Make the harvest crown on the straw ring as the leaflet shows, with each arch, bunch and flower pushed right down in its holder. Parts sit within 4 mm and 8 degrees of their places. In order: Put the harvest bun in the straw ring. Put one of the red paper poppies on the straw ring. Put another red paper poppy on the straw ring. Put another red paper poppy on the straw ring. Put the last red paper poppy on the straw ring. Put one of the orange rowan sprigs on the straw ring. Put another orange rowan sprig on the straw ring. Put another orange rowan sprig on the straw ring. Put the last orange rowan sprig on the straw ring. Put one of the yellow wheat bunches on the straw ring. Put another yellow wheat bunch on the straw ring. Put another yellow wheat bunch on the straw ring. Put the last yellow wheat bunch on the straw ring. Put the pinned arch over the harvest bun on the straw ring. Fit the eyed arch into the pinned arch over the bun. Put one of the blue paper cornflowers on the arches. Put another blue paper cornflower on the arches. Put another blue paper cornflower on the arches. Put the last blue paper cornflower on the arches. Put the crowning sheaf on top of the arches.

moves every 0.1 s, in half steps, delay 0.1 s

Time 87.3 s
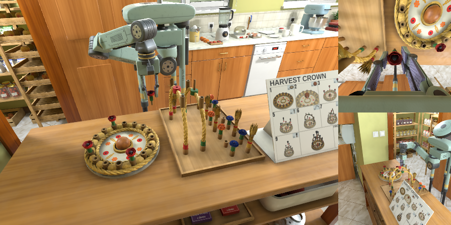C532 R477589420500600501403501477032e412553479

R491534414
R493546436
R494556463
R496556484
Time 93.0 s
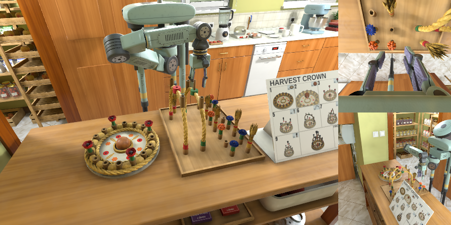C532 R532599460499600500403499477049e444547444

R507572501
R500558500e499526489
R499546498
R499526498
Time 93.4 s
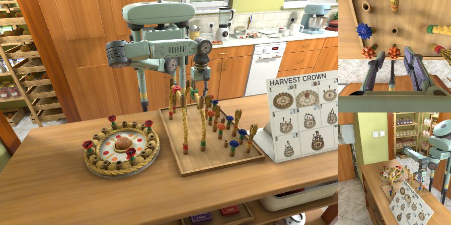C532 R534614460500600500403500477049e446552440

R500508500500500500500
hold
R500500500
hold
R503504496
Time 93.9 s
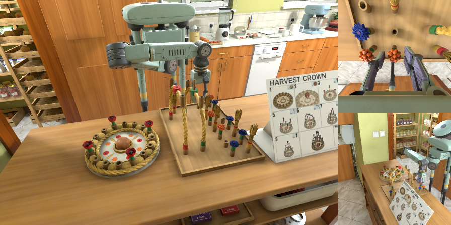C532 R534616460500600500403500477049e446553439

R505508493500500500479
R504506495
hold
hold
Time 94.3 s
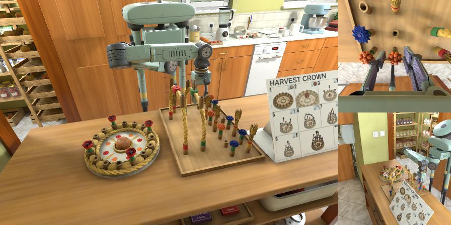C532 R535617459500600500403500477043e447554439

hold
hold
hold
R500500500500500500495
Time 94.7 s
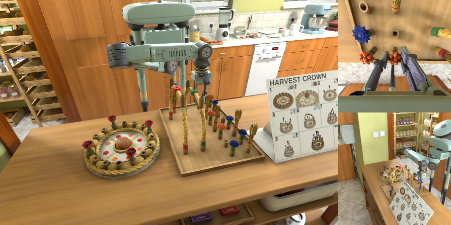C532 R535617459500600500403500477031e447554439

hold
hold
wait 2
R502494499
R502486499
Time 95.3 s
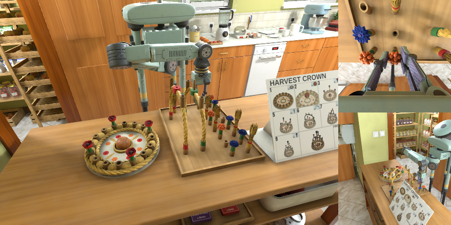C532 R535617459500600500403500477031e447554439

R502482499
R502482499
R502480499
R501476497
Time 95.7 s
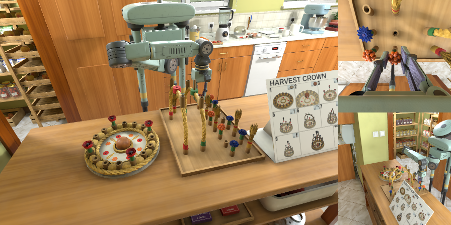C532 R535613459500600500403500477031e447552439

R500474500
R500474500
R500466500
R498458501
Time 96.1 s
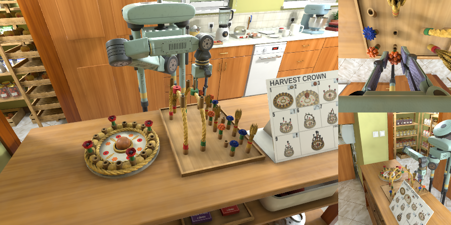C532 R535607458500600500403500477031e447551440

R494446497
R488434490
R475428482e480498517
R458428477
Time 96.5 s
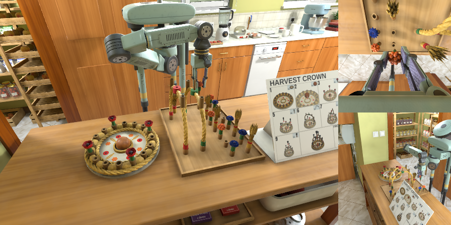C532 R533594457500600500403500477031e445547443

R436440473
R420456472
R407476474e426526553
R400494474e416508585
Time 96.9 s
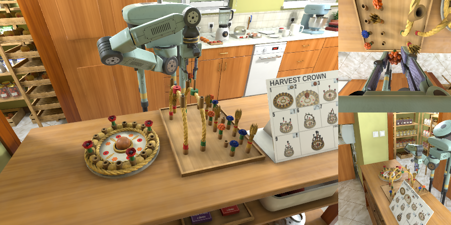C532 R518582451501600500403501477031e435551449

R400502474e418492611
R406502475e433496605
R402502473e444502600
R400504469e456504596
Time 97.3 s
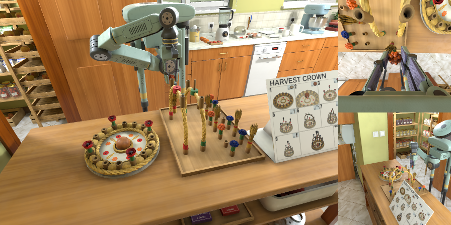C532 R496582445501600500403501477031e418552470

R401504462e469490596
R403504454e479492577
R408508447e484504547
R414512444e492498536
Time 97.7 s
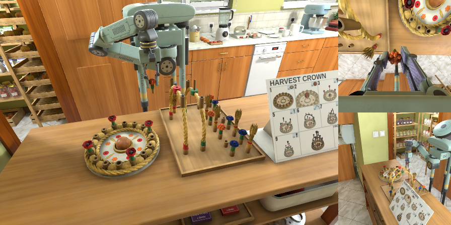C532 R475583437501600501403501477031e410552490

R418516444
R421520445e494516506
R420524443e497504508
R420524443e502490508
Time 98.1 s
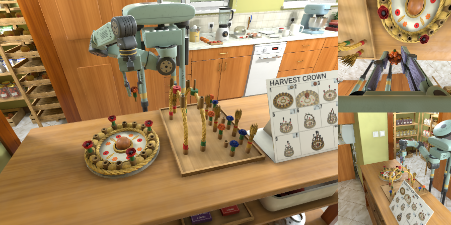C532 R457586424501600501403501477031e408554494

R423520444
R422520437
R421518436
R421516436
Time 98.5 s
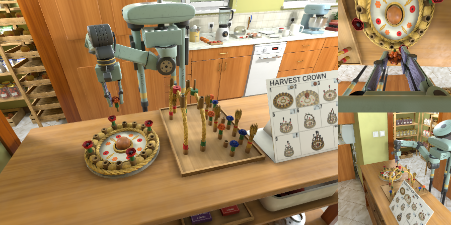C532 R440591412501600501403501477031e408555493

R423514436
R431518442
R443534453
R461550469
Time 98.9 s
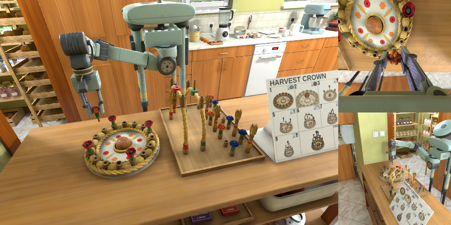C532 R423594399501600501403501477031e409558485

R483554484
R496548493
R501530497
hold
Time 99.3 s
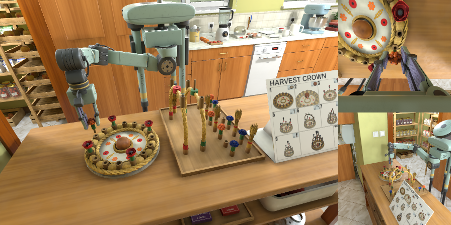C532 R420605396500600500403500477031e408563483

hold
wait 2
R500506500
R497512499
R497516499
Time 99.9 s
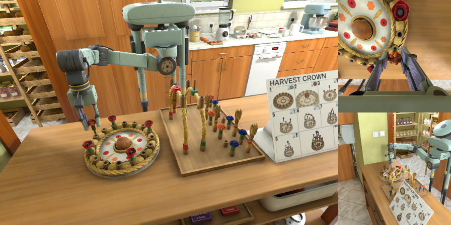C532 R420606396500600500403500477031e407564483

R500518500
R501520502
R498520501
R498520501
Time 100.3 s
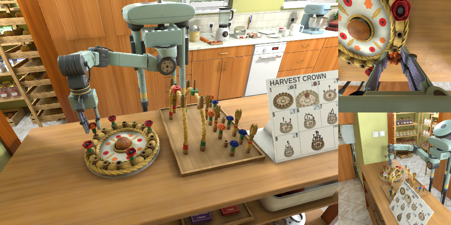C532 R419610396500600500403500477031e407566484

R500518500
R500516500
R500514500
R500512500
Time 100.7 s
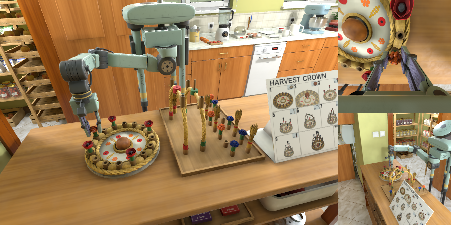C532 R419614396500600500403500477031e406568484

R498514501
hold
hold
R500510500
R500508500
R500504500
R500500500
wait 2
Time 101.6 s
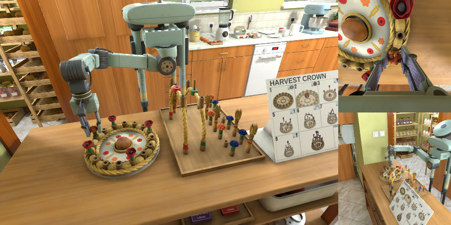C532 R419614396500600500403500477031e406568484

hold
R500498500
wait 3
R500490500
R498478501
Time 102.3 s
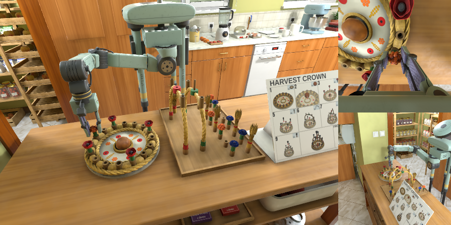C532 R419614396500600500403500477031e406568484

R498474501
R499476498
R499486498
R500498500
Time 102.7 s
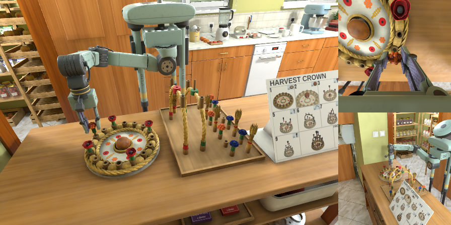C532 R419609396500600500403500477031e407565484

R500510500
R500520500
R500524500
R500522500
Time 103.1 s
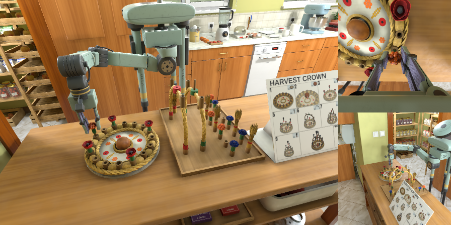C532 R419610396500600500403500477031e407566484

R500516500
R500512500
R500510500
R500510500
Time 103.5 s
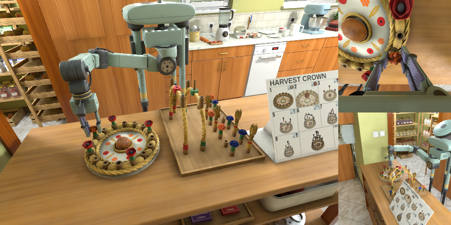C532 R419614396500600500403500477031e406568484

hold
hold
R500506500
R500500500500500500520
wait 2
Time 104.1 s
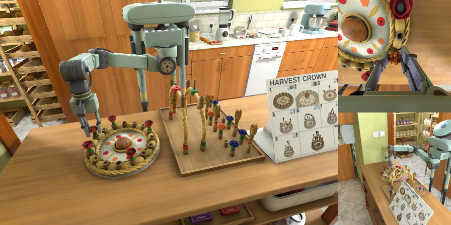C532 R419614396500600500403500477033e406568484

hold
hold
hold
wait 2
R499476498
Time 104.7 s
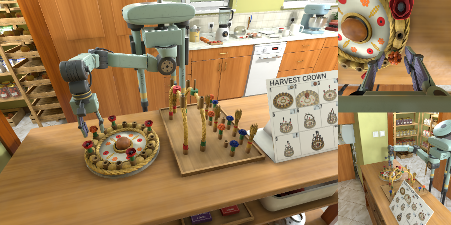C532 R419614396500600500403500477051e406568484

R500450500
R510436506
R522434516
R544446536
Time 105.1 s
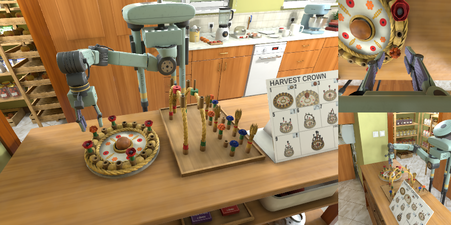C532 R420605396500600500403500477051e407563484

R565466554502500499503
R576478562
R579482564
R578486565502500499496
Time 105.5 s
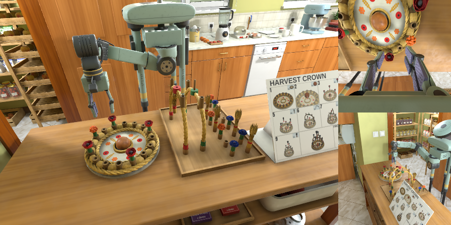C532 R433596407500600500403500477054e407558491

R576486566502500499495
R578486567
R578486565
R575484565
